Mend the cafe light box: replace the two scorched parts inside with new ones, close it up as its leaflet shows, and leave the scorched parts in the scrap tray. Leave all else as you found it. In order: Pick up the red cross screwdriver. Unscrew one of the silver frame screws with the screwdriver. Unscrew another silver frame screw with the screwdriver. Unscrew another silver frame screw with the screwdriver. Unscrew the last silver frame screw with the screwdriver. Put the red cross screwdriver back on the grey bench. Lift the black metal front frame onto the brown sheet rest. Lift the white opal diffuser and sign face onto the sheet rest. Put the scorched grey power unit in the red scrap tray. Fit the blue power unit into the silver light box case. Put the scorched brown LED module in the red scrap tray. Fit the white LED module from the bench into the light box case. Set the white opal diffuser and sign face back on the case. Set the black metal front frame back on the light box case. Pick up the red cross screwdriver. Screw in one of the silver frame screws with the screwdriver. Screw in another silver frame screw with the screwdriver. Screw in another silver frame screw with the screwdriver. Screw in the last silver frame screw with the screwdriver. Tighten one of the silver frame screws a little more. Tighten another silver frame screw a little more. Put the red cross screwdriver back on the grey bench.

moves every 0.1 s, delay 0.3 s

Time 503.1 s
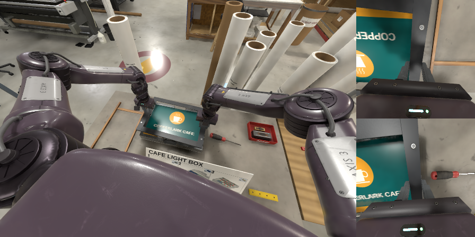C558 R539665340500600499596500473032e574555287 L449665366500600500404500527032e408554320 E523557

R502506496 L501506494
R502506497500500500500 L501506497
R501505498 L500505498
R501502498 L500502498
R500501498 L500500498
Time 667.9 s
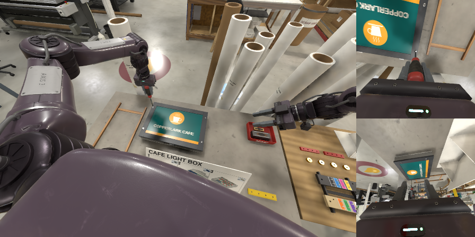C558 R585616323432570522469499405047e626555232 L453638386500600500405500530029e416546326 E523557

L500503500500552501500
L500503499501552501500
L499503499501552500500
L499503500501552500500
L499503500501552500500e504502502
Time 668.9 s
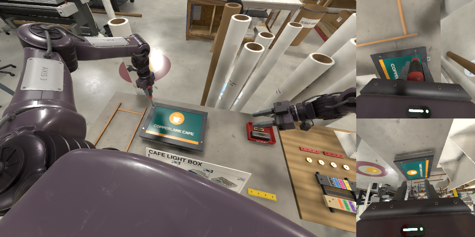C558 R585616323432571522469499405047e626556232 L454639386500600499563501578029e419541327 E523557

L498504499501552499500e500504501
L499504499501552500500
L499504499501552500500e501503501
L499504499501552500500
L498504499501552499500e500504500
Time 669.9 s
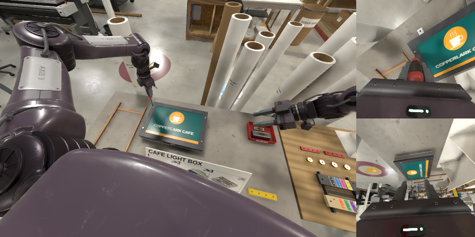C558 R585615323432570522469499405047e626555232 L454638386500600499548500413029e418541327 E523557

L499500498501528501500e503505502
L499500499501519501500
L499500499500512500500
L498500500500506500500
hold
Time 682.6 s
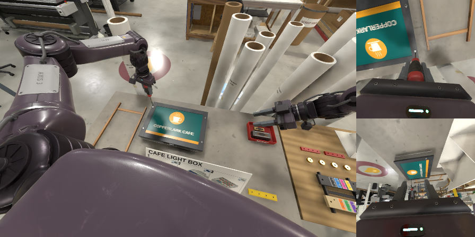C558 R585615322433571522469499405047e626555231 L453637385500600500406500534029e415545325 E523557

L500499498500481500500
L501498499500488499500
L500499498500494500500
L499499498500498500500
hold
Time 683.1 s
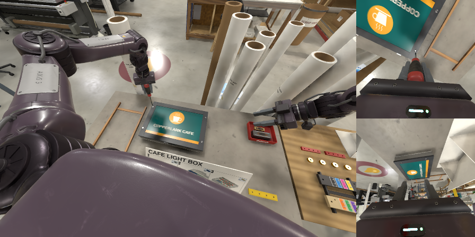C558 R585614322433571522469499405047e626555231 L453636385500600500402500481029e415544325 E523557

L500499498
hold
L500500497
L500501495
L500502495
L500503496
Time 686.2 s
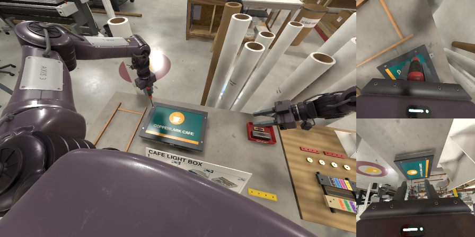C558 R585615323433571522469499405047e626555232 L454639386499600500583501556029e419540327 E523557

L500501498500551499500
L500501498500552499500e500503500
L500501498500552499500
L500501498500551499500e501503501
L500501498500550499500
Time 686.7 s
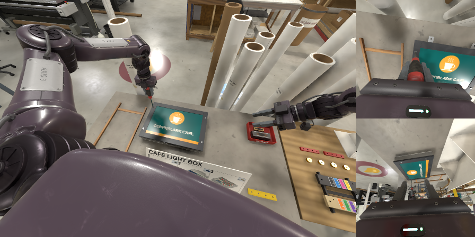C558 R585616323433571522469499405047e626555232 L454640385499600500588501453029e418541327 E523557

L499501498500547499500e501503501
L499501498500543499500
L499501498500535499500
L499501498500527500500
L500501498500519500500
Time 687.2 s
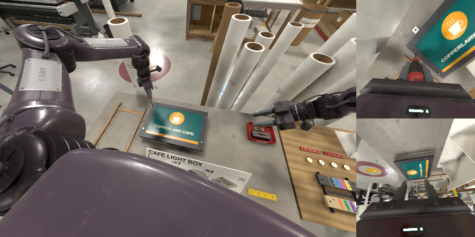C558 R585616323432571522469499405047e626555232 L454640385499600500525500403029e417542326 E523557

L499502499500513500500
hold
hold
L499502498500500500500
hold
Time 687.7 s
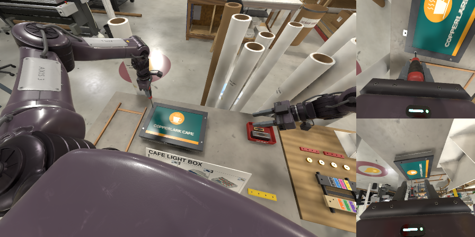C558 R585616323432571522469499405047e626555232 L454640385499600500485500401029e418540326 E523557

L499501499
L499499499
L499496499
L499492498
L499490498500499500500
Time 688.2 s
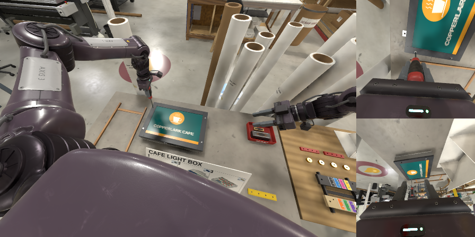C558 R585616322432571522469499405047e626555231 L454640385499600500484500401029e418540326 E523557

L499493498500495500500
L500497498500490500500
L500499498500484500500
L500499499500477500500
L500499500500468500500
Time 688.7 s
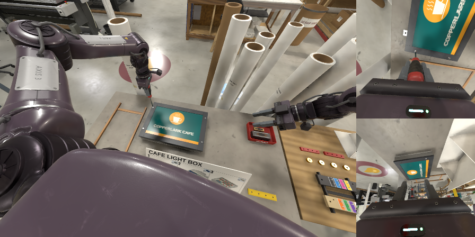C558 R585616322433571522469499405047e626555231 L454637385500600500492500400029e417539325 E523557

L500499499500461500500
L501499498501455500500
L500499498501451500500
L500499498500449499500
L500499499500449500500
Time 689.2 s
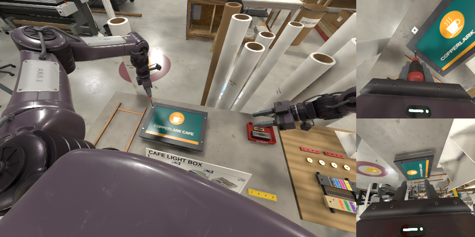C558 R585616322433571522469499405047e626555231 L454637385500600500561500421029e416543325 E523557

L500499499500449500500e505505503
Re499500505 L501499499500449500500e506499503
L500500499500448500500
L500499499500449500500e505503502
L499498499500449500500e505498502
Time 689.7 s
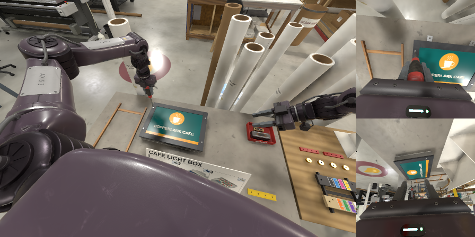C558 R585617322433571522469499405047e626556231 L454638385500600500600500497029e416546325 E523557

L499498499500449500500
L499499499500449500500e505499503
L498500498500448500500
L500499499500448500500e505501502
Re499502504 L499500498500449500500e506500503
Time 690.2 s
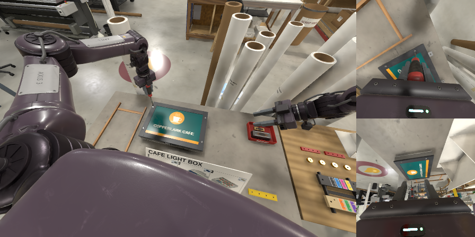C558 R585616322433571522469499405047e626555231 L454637385500600500559500581029e415545325 E523557

L500497499500449500500
L499498498500448500500e505499503
Re499501505 L498501497500449500500
L499499498500449500500e504501502
L499499497500449500500e505497502
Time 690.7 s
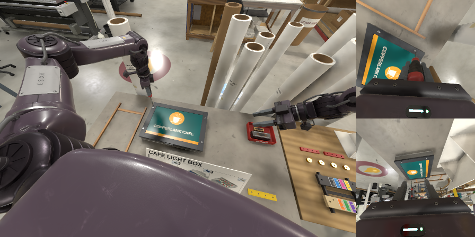C558 R585617322432571522469499405047e626556231 L453639385500600500465500594029e415547325 E523557

L501496500501449500500
L500500498500453500500e505500502
L499499498500458499500
L499498498500465500500
L499499497500472500500e505501502
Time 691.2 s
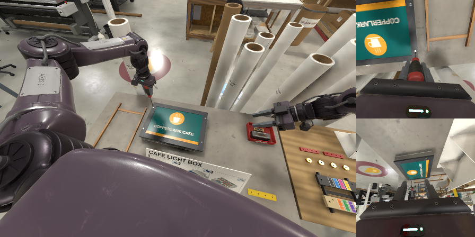C558 R585616322433571522469499405047e626556231 L453637385500600500403499526029e415545325 E523557

Re499498505 L500499498500481500500
L500498499500488500500e504501503
L501498499500494500500
L499502497500498500500
hold
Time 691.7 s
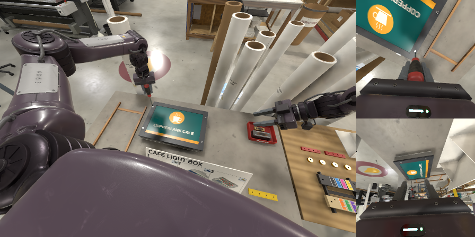C558 R585616323433570522469499405047e626555231 L454637385500600500402500479029e415546325 E523557

hold
L499499498
L499500497
L500501497
L500502497
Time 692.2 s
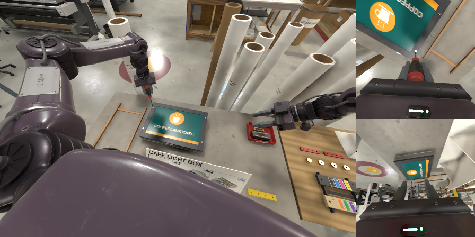C558 R585616322433571522469499405047e626556231 L453638385500600500403500478029e415547325 E523557

L500503497
L500503498
L500503498
L500502499
L499501499500504500500
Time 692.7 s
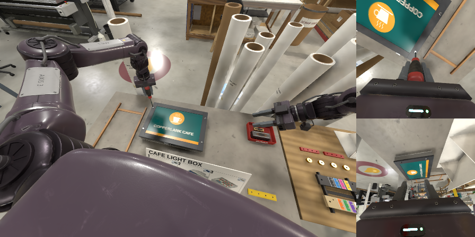C558 R585616322433571522469499405047e626555231 L453640384500600500403500478029e414547325 E523557

L499501499500510500500
L499501499500517500500
L499501500500524500500
L499501500500532500500
L499500500500539500500e507494503
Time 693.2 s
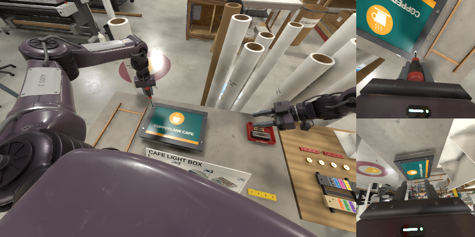C558 R585616323433571522469499405047e626556232 L453640385500600500400500492029e415547325 E523557

L500500500501545500500
L500500499501549501500
L501500499501551501500
L500500499501551500500e508491503
L500500500500552500500
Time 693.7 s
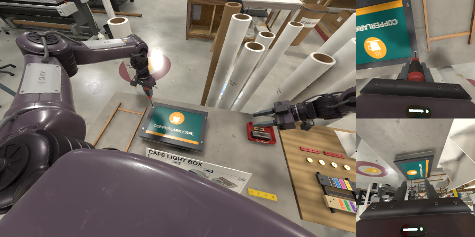C558 R585616322433571522469499405047e626555231 L453640385500600500429500570029e416544326 E523557

L500500500500552500500e505499502
L500500499501551500500
L500500499501551499500e501503501
L500500499500551499500
L500500499500551499500e503503502
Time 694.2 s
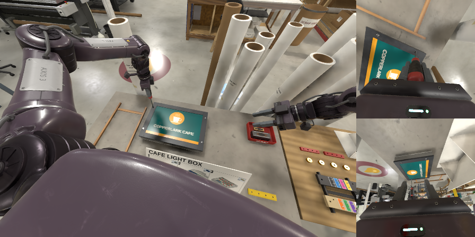C558 R585616322432571522469499405047e626555231 L453640385500600500509500600029e418541326 E523557

L501500499501552500500
L501500498501551500500e503502501
L501500498500551499500
L500500499500552499500e502503501
L500500498500552499500
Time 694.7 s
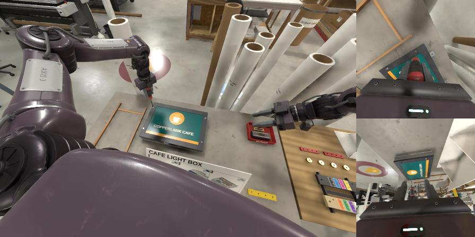C558 R585615322433571522469499405047e626555231 L454639385499600500592501539029e418540326 E523557

L500500498500551499500e501502501
L500500498500551499500
L500501498500551499500e502503501
L500500498500552499500
L500500498500551500500e502503502
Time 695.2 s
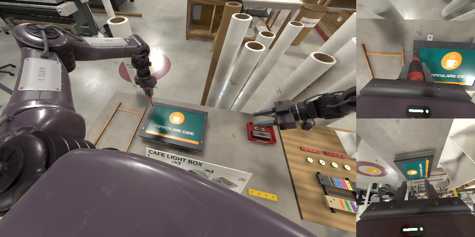C558 R585615322433571522469499405047e626555231 L454640385500600500589500454029e418541326 E523557

L500500498500547500500
L499500498499542499500
L499500498500535499500e503503501
L500500498500528500500
L500500498500519500500
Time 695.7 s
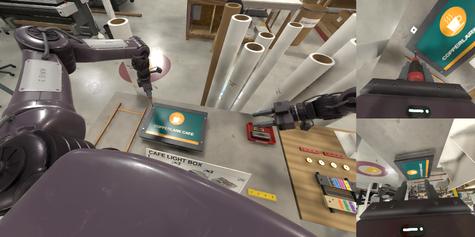C558 R585617322432571522469499405047e626556231 L454641385500600500518500402029e417541326 E523557

L499500499500512500500
L499500499499506500500
hold
L500500498500500500500
hold
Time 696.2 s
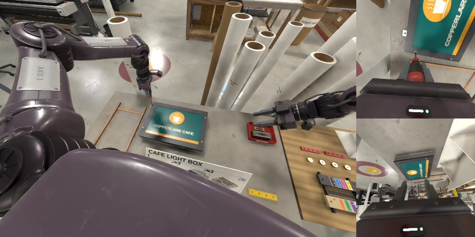C558 R585615322433571522469499405047e626555231 L454639385500600500484500401029e417540326 E523557

hold
L499497498
L499494498
L500491498
L500490498
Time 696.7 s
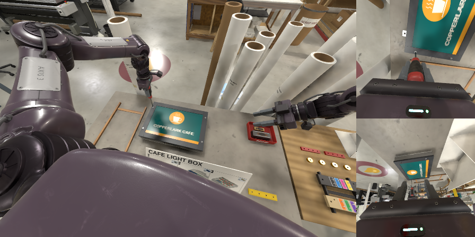C558 R585615322433571522469499405047e626555231 L454639385500600500484500401029e417540325 E523557

L500493498500496500500
L500497499500490500500
L500499499500483500500
L500499499500476500500
L499499499501468500500
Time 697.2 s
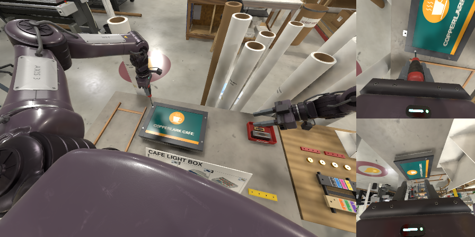C558 R585615322433571522469499405047e626555231 L454636385500600500495500400029e417539325 E523557

L500498498501462500500
L500499497500456500500
L500499499500451500500
L500500499500449500500
L500499500500449500500
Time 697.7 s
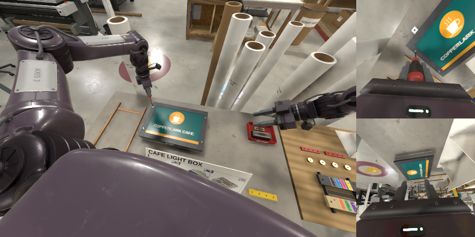C558 R585615322433571522469499405047e626555231 L454636385500600500553500415029e415542325 E523557

L500499499500449500500e504501502
L500499499501449500500e505497502
L500498499501448500500
L500498499500448500500e505499503
L499499499500449500500
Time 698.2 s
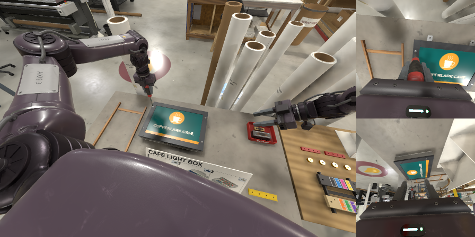C558 R585615322433571522469499405047e626555231 L454636385500600500600500496029e415544325 E523557

L500499499500449500500e505500503
L499500498500449500500
L499499499500449500500e504500502
L498499499500448500500e505497502
L500497499500449500500
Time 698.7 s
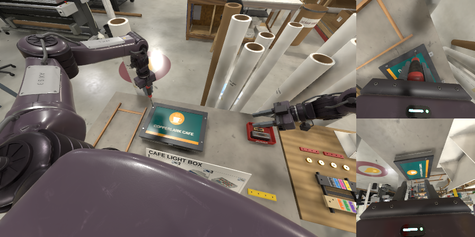C558 R585617322432571522469499405047e626556231 L454638385500600500559500581029e415547325 E523557

L500498498500449500500e504501502
L499499498500448500500e504500502
L499499499500449500500
L499499498500449500500e504499502
L499499498500448500500
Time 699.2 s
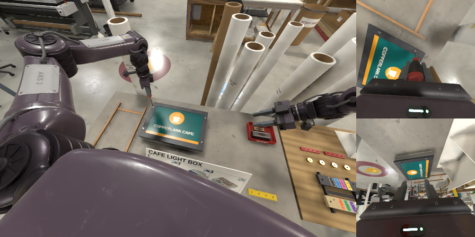C558 R585616322433571522469499405047e626555231 L453636385500600500465500594029e415545325 E523557

L500498498501449500500e504500502
L499500497500453500500e504499502
L500499498500458499500
L500499498500465500500
L499499498500472500500
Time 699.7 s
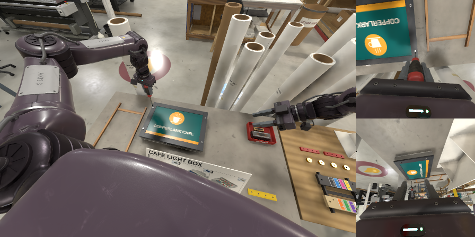C558 R585616322433571522469499405047e626555231 L453637385500600500402500518029e415545325 E523557

L500499498500481500500
L500499498500488500500
L500499498500494500500
hold
hold
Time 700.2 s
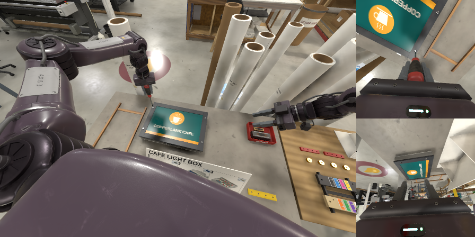C558 R585616322433571522469499405047e626555231 L453637385500600500402500478029e414547325 E523557

L500500498
L500502499
L499504499
L499505498
L499505498
L500504498
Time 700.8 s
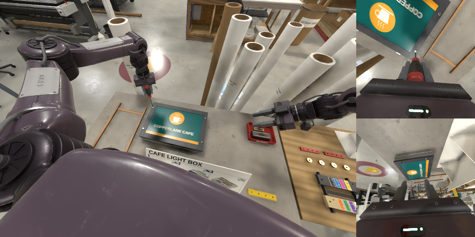C558 R585616322433571522469499405047e626555231 L453638385500600500403500478029e415548325 E523557

L500503499
L499504499
L499504499501504500500
L499503499501510500500
L499503500500517500500e506496503
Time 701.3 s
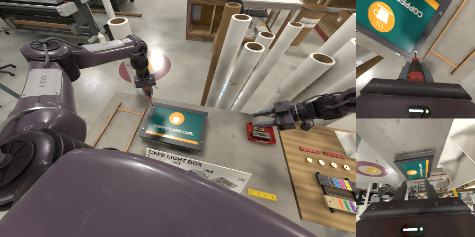C558 R585616323433571522469499405047e626555232 L453640385500600500403500478029e415549326 E523557

L499503501500524500500
L499503500501532500500
L499502500501539501500
L499502500501545501500
L499502500501549500500e506493502
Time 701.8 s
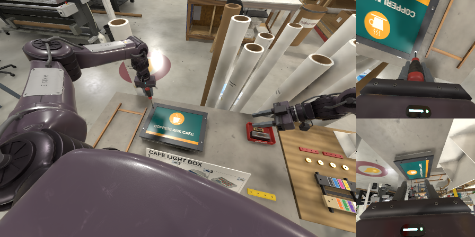C558 R585618323432571522469499405047e626556232 L453642385500600500401500515029e416548326 E523557

L499502500501552500500
L499502500501552500500
L499502500501552500500
L500502500501552500500
L500502500502552500500
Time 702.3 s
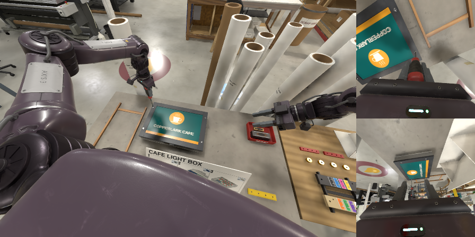C558 R585616323432570522469499405047e626555232 L453640386500600499452501588029e417543327 E523557

L500502500502552500500e502502501
L500502500501552500500
L500502500501552500500e502504501
L500502499501552499500
L500502499501552499500e500503500
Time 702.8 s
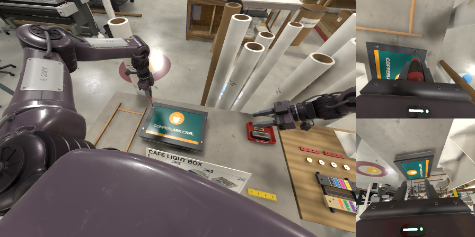C558 R585616323432571522469499405047e626555232 L453640386500600499537501593029e419541327 E523557

L500502499501552499500
L500502499501552499500e500503501
L500503499501552499500
L499503499501552499500e501503501
L500503499501552499500
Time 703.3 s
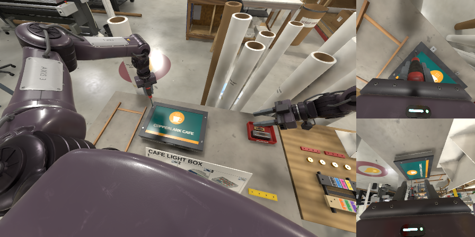C558 R585615323432571522469499405047e626555232 L454639386499600499598501521029e418541327 E523557

L500502499501552499500e501503501
L499502499500552499500
L499502499500551499500e500504500
L499502498501547500500
L499502498501543500500
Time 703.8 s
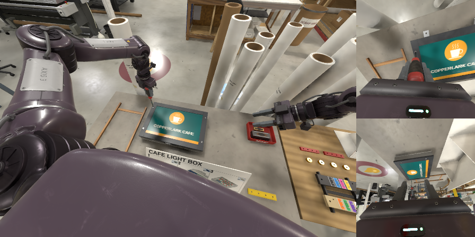C558 R585617323432570522469499405047e626556232 L454641386500600499564500423029e418542327 E523557

L499502499500536499500e503503502
L499502500500528500500
L499502499500520500500
L499502499501513500500
L499502499501507500500
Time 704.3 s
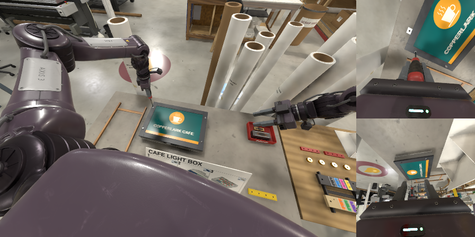C558 R585616323432571522469499405047e626555232 L454640385500600500497500400029e418542326 E523557

hold
hold
L499499499
L499496499
L499493499
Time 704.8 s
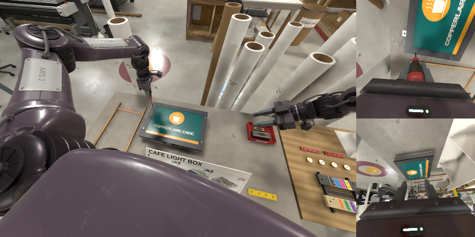C558 R585616323432571522469499405047e626555232 L454640385500600500484500401029e418541326 E523557

L499491499500499500500
L500493498500495500500
L500496498500490500500
L500499498500484500500
L500500499500477500500
